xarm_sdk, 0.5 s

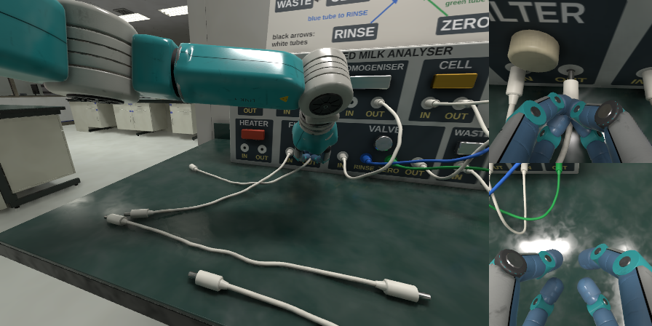R 448 -368 230, 57 0 -82, -57 -71 -40, 22, tips 0 -18 123, 18 0 123, 0 18 123, -18 0 123. L 642 31 62, 74 3 -67, 50 -69 52, 0, tips 0 3 122, 6 0 124, 0 -9 123, -10 0 122. Base. Head 19 19. Camera 166 30 193, 89 31 -33, 32 -95 0
right.set_servo_cartesian([448.2, -368.3, 230.1, -153.8, -24.1, -50.2])
right.set_gripper_position(149)
right.move_thumb(0.0, -17.8, 123.1)
right.move_index(18.0, 0.0, 122.8)
right.move_middle(0.0, 17.8, 123.0)
right.move_ring(-17.9, 0.0, 123.1)
left.set_servo_cartesian([641.6, 31.4, 61.8, 142.1, -31.9, 58.1])
left.set_gripper_position(0)
left.move_thumb(0.0, 2.6, 122.0)
left.move_index(6.0, 0.0, 123.9)
left.move_middle(0.0, -9.3, 122.5)
left.move_ring(-9.7, 0.0, 122.3)
base.move(0.0, 0.0, 0.0)
head.move(19.0, 18.9)

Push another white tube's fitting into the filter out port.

right.set_servo_cartesian([448.2, -368.3, 230.0, -153.8, -24.1, -50.2])
right.set_gripper_position(152)
right.move_index(18.1, 0.0, 122.8)
right.move_middle(0.0, 17.7, 123.0)
right.move_ring(-17.6, 0.0, 123.0)
left.set_servo_cartesian([644.3, 30.3, 61.4, 142.0, -31.9, 58.2])
left.move_thumb(0.0, -25.7, 96.8)
left.move_index(-34.0, 0.0, 79.9)
left.move_middle(0.0, 28.6, 84.5)
left.move_ring(27.4, 0.0, 85.3)
